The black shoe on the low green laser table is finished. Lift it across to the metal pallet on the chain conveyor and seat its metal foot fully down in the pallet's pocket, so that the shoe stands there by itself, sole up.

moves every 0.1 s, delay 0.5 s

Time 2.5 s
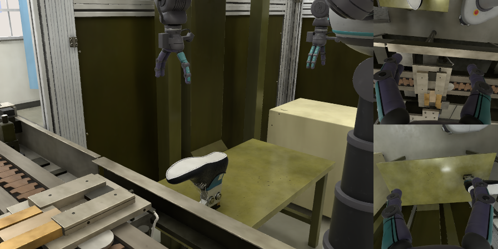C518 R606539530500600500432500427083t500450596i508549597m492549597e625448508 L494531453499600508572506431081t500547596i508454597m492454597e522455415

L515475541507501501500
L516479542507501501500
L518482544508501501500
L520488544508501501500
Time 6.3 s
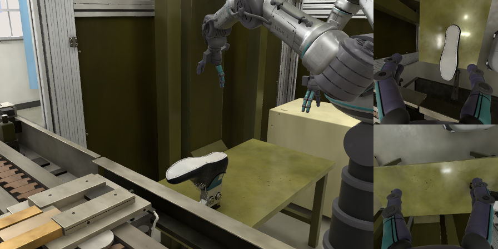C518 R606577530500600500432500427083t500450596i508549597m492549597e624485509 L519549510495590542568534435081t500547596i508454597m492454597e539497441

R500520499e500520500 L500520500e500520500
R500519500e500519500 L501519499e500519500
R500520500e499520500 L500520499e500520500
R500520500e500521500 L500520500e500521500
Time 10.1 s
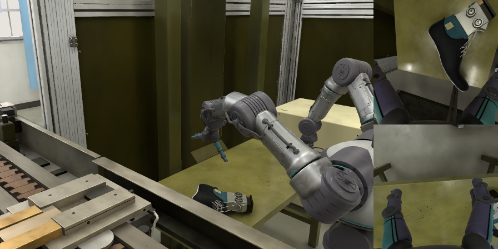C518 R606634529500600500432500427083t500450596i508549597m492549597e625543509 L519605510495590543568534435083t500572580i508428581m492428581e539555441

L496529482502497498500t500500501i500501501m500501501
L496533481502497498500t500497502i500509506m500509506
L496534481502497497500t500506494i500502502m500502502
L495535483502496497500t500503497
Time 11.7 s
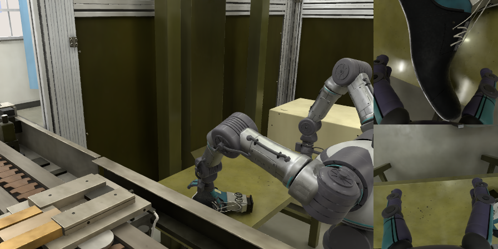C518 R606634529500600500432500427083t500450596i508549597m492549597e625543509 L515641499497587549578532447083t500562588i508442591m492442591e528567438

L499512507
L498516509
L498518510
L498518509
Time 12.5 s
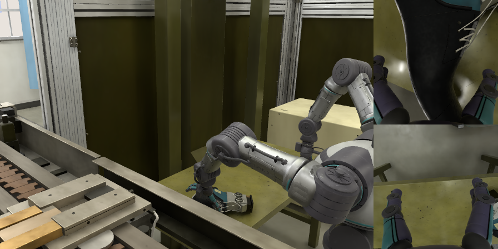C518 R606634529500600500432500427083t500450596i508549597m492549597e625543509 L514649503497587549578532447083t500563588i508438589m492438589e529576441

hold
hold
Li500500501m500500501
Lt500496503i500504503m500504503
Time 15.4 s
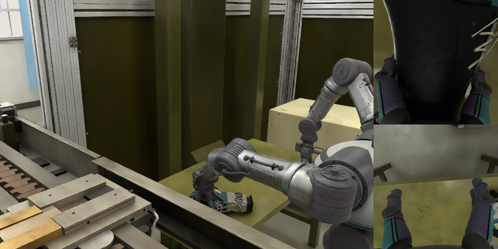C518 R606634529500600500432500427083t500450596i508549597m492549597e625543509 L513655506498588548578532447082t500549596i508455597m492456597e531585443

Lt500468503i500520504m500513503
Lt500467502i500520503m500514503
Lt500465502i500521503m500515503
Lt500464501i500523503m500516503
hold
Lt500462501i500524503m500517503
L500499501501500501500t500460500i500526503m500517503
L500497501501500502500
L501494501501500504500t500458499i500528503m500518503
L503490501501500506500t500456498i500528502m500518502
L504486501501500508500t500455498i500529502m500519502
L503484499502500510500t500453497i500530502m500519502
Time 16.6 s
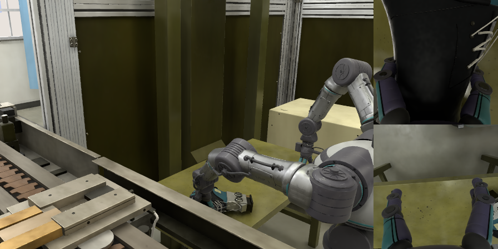C518 R606634529500600500432500427083t500450596i508549597m492549597e625543509 L513655506498588548578532446079t500548596i508456597m492459598e531585443

L501483499502502511500
L498482499502503512500t500451495i500531501m500519502
L496482499502505511500t500449495i500532501
L494483500502506510500t500448494i500533500m500520501
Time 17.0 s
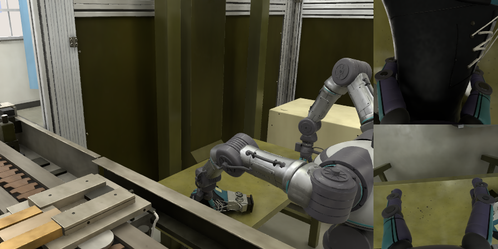C518 R606634529500600500432500427083t500450596i508549597m492549597e625543509 L514652507491587549576538446077t500548596i508457597m492461598e533580445

L494487501502506508500t500449494i500534500m500521501
L495490501501505505500t500448494i500535500m500522501
L497493501501503503500t500447493m500523501
Lt500446492i500536499
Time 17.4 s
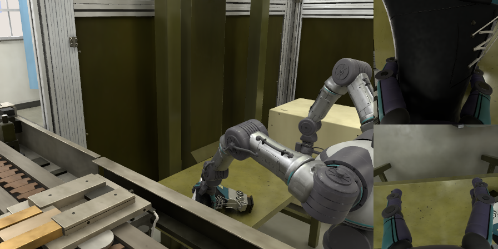C518 R606634530500600500432500427083t500450596i508549597m492549597e625543509 L514645506480583552566550444077t500548596i508458597m492462598e538571447

Lt500445491i500537498m500524500
hold
hold
L500496500500501501500
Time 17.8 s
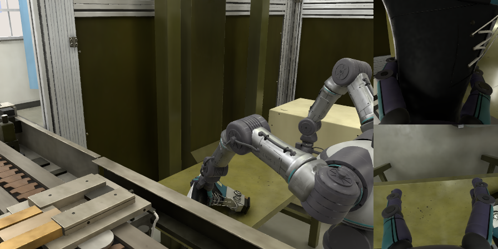C518 R606634529500600500432500427083t500450596i508549597m492549597e625543509 L512642507477580555558557441076t500548596i508458597m492463598e538569447

L498494500501502503500
L496492501502504504500
L494490502502506506500
L493489503502508507500
L493488503503510507500
L493489503503510507500
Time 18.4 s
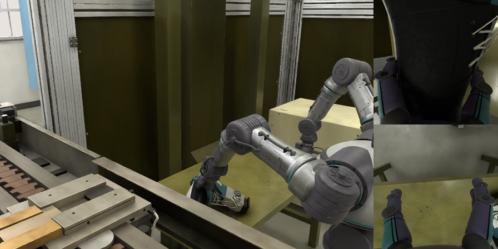C518 R606634530500600500432500427083t500450596i508549597m492549597e625543509 L511641507477580556556558441076t500548596i508459597m492463598e538569447

L493489502504510508500
L493489502504511507500
L493489501504511507500
L494489500504510507500
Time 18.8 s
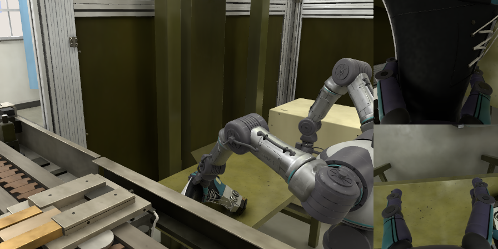C518 R606634530500600500432500427083t500450596i508549597m492549597e625543509 L509638509476576561543565437076t500548596i508459597m492463598e535569445

L496489500504510507500t500444490m500522500
L497489500505511507500
L497489500506511507500
L498489499506510507500
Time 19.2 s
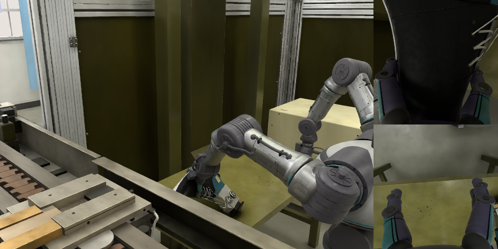C518 R606634530500600500432500427083t500450596i508549597m492549597e625543509 L506634510479569569525572435076t500548596i508459597m492464598e531569441

L500489498506510507500
L503489497507509507500
L505490496507508507500
L507491496507506507500
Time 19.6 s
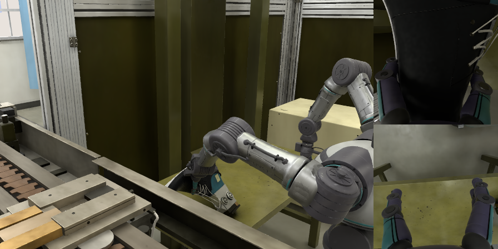C518 R606634530500600500432500427083t500450596i508549597m492549597e625543509 L504631511483562576508578438076t500548596i508459597m492464598e525570436

L508492495507505506500
L507494495505503505500
L506495495504501503500
L504496496503500502500
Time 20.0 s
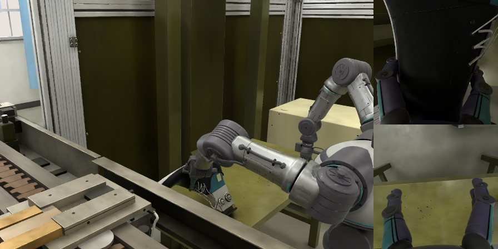C518 R606634530500600500432500427083t500450596i508549597m492549597e625543509 L505627510487554583491583445075t500548596i508459597m492464598e523569433

hold
hold
L502498498501501500500
L505497496503501502500t500443489i500537498m500521500
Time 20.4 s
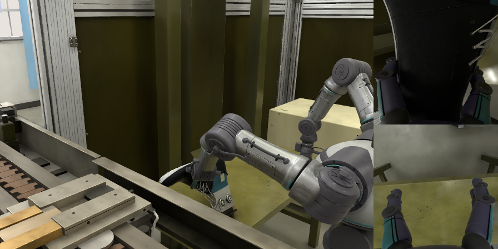C518 R606634530500600500432500427083t500450596i508549597m492549597e625543509 L508625508487546588483586452075t500548596i508459597m492464598e525566434

L508496493505500504500
L510496490506500505500
L513497488508500507500
L515497487509500508500
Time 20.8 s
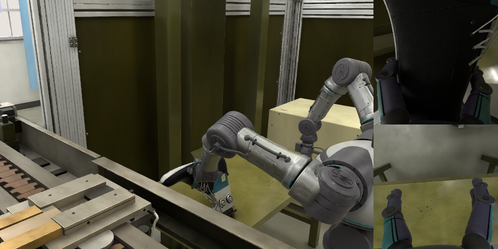C518 R606634529500600500432500427083t500450596i508549597m492549597e625543509 L508625508487545588482586453075t500548596i508459597m492464598e525565434

L515498487509500508500
L515499487509501508500
L514500487508501508500
L512500489507500506500
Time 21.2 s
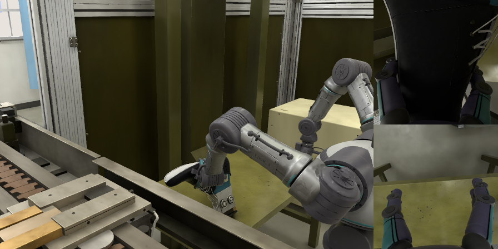C518 R606634529500600500432500427083t500450596i508549597m492549597e625543509 L512623504483536592474588461075t500548596i508459597m492463598e527562435

L508500492505500504500t500443489i500539498m500523500
L505500495504501502500
hold
L501500500501500500500
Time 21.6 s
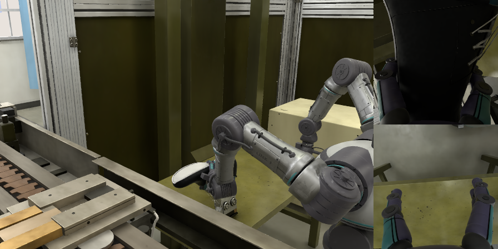C518 R606634529500600500432500427083t500450596i508549597m492549597e625543509 L518622498479522595462588472075t500547596i508458597m492463598e529562436

hold
hold
L502500499501500500500
L504500497503500502500
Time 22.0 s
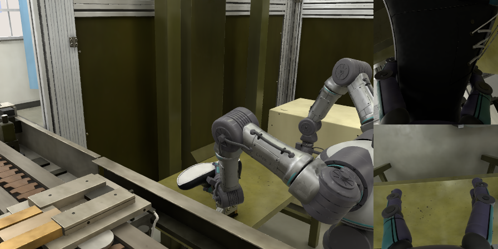C518 R606634529500600500432500427083t500450596i508549597m492549597e625543509 L520622496479515596458588477075t500547596i508458597m492463598e528563436

L507500495504500503500
L508499493505500504500
L508499493505501504500
L507499493505501504500
L504499495
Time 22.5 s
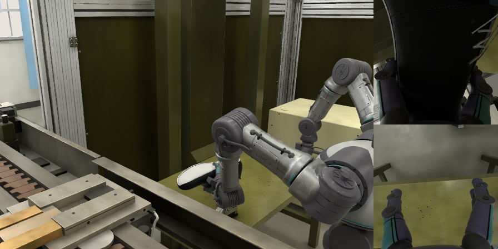C518 R606634529500600500432500427083t500450596i508549597m492549597e625543509 L521622495478514597457587477075t500547596i508458597m492463598e528564437

L502499498502500501500
hold
L501499499
hold
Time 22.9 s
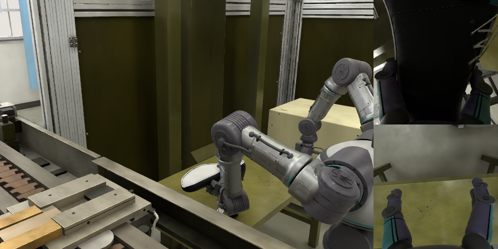C518 R606634529500600500432500427083t500450596i508549597m492549597e625543509 L524622492478507597451586483075t500547596i508459597m492464598e528566438

hold
L500498500500500500500
hold
hold
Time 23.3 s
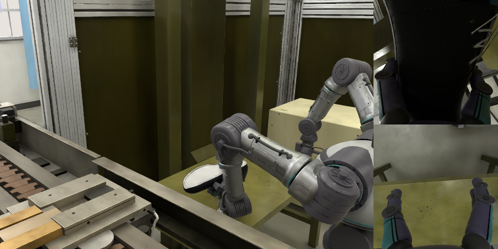C518 R606634529500600500432500427083t500450596i508549597m492549597e625543509 L525623491478504597449585485075t500547596i508458597m492464598e528567438

hold
L500498500500500500500
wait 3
Lt500444490m500521500
L501500499t500471503i500519503m500510501
L501500499501500500500t500501500i500500501m500500501
Lm500499500
L501500499i500500501
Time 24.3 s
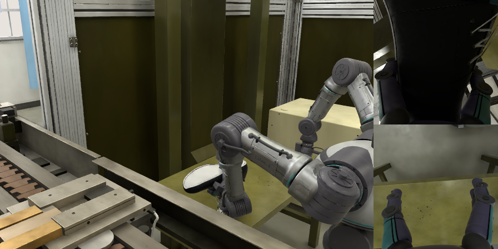C518 R606634529500600500432500427083t500450596i508549597m492549597e625543509 L524622492477505597450585484075t500547596i508459597m492464598e528567438

Lt500499501
Lt500499501i500500501m500499501
Lt500502500i500497500m500494501
Lt500501500i500496499m500490499
Lt500499501i500495499m500490498
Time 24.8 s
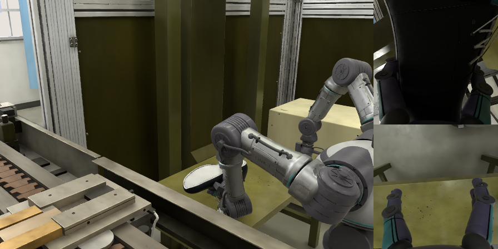C518 R606634529500600500432500427083t500450596i508549597m492549597e625543509 L525622492477504597450585485081t500551595i508456597m492462598e528567438

Li500497499m500492497
L500499500t500501499i500496498m500491496
Lt500505496i500494496m500490494
Lt500510492i500491494m500490493
Lt500511492i500489492m500493494
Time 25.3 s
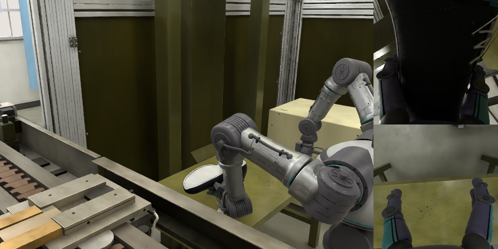C518 R606634529500600500432500427083t500450596i508549597m492549597e625543509 L525622491477504597450585485083t500553595i508451597m492453598e528567438

Li500492494m500495495
Lm500496496
Lm500497496
Lm500497497
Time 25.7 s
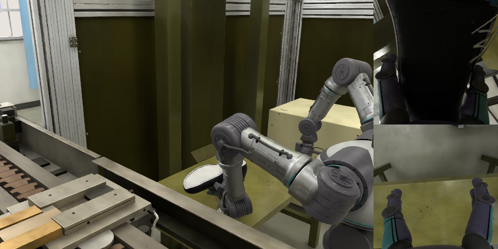C518 R606634529500600500432500427083t500450596i508549597m492549597e625543509 L525622491477504597450585485083t500555594i508446594m492441593e528567438

Lm500497497
Lm500497497
Lm500497497
Lm500497497
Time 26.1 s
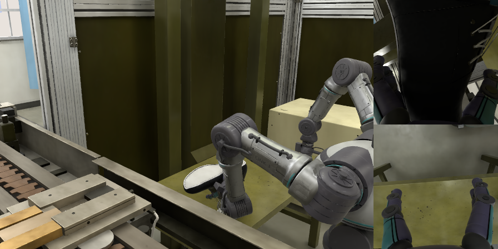C518 R606634529500600500432500427083t500450596i508549597m492549597e625543509 L525622491477504597450585485083t500564587i508437588m492439591e528567438

Lm500497497
Lm500497497
Lm500497497
Lm500497497
Lm500497497
Lm500497497
Lm500497497
Lm500497497
Lm500497497
Lm500497497
Lm500497497
Lm500497497
Lm500497497
Lm500497497
Lm500497497
Lm500497497
Lm500497497
Lm500497497
Lm500497497
Lm500497497
Lm500497497
Lm500497497
Lm500497497
Lm500497497
Lm500497497
Lm500497497
Lm500497497
Lm500497497
Lm500497497
Lm500497497
Lm500497497
Lm500497497
Lm500497497
Lm500497497
Lm500497497
Lm500497497
Lm500497497
Lm500497497
Lm500497497
Lm500497497
L500499500m500497497
Lm500497497
Lm500497497
Lm500497497
Lm500497497
Lm500497497
Lm500497497
L500500497m500497497
L502500492500500499500m500497497
L503500486499500498500m500497497
L504500481499499498500m500497497
L506497478497497496500m500497497
L508493478494495492500m500497497
L510490483491493489500m500497497
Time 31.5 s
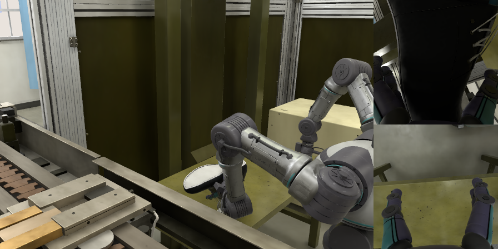C518 R606634529500600500432500427083t500450596i508549597m492549597e625543509 L525622490477504597450585485083t500564587i508437588m492439591e528566437

L509488489490492487500m500497497
L507488495490492486500m500497497
L506488498490491486500m500495495
L505487500490491487500m500491492
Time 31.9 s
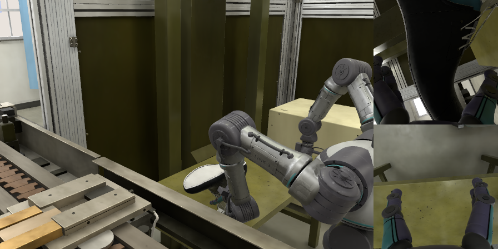C518 R606634529500600500432500427083t500450596i508549597m492549597e625543509 L528621481474511596457588478083t500564587i508437588m492439591e527562434

L505487502490492487500t500499501i500501501m500493494
L505487504490492487500t500498501i500502501m500498497
L504485505489491487500t500499500i500501500m500499498
L503485506489491487500t500489506i500508505m500500499
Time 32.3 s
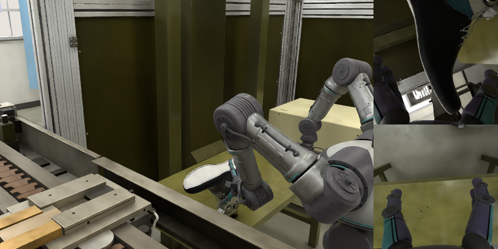C518 R606634529500600500432500427083t500450596i508549597m492549597e625543509 L531616478466532589480590460083t500564587i508437588m492439591e530550429

L503485507490491487500t500499501i500501501m500493493
L502486508490491487500t500498502i500502502m500496496
L502487509489492487500m500499499
L502489509489492486500t500499501i500502501m500504502
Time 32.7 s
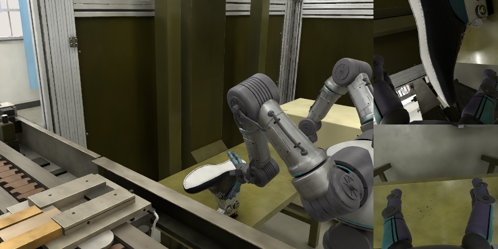C518 R606634529500600500432500427083t500450596i508549597m492549597e625543509 L533611479464552577503584445083t500563587i508438588m492436588e538539423

L502490510491492485500i500502502m500504502
L501491511492493485500t500497502i500503502m500502500
L502492511491494485500t500495503i500503502m500493495e530510519
L502494511491493485500t500483507i500513505m500498498e508509514
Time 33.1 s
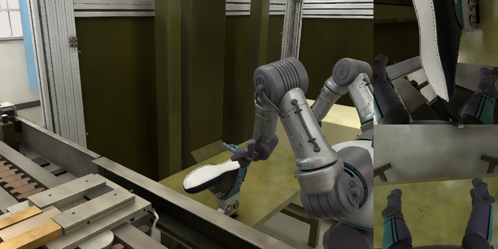C518 R606634529500600500432500427083t500450596i508549597m492549597e625543509 L534605482466570563527571435083t500560590i508440590m492435588e552531422

L501496510490492485500t500499501i500502501m500488490e493508512
L502497511490492485500t500499501i500502502m500494495e487508512
L503498513490492486500i500499500m500498497e485510513
L504501514488492492500t500499500i500502501m500505502e485513514
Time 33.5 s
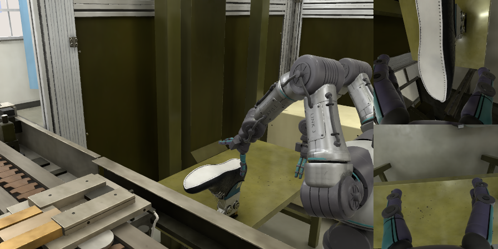C518 R606634529500600500432500427083t500450596i508549597m492549597e625543509 L535601487478584549548554431083t500557592i508443592m492440592e570532429

L506503516486491499500t500498501i500503501e485516515
L506505515487492506500i500502501e487517515
L506506513488494511500i500501501m500504502e490517514
L507506511490495515500m500506504e491518514
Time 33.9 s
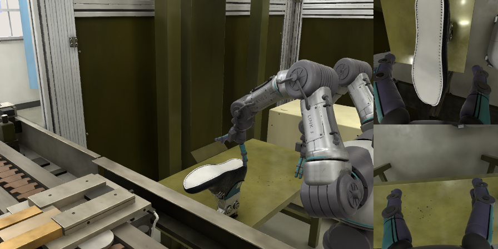C518 R606634529500600500432500427083t500450596i508549597m492549597e625543509 L536600492492594534566530431083t500553594i508447595m492434586e566536435

L507506510491496516500m500509506e491520514
L506506509492497515500t500493502i500506502m500504502e490523515
L504506508492497513500t500476505i500520505m500515505e490526515
L503504506494498510500t500501500i500500501m500501501e492525513
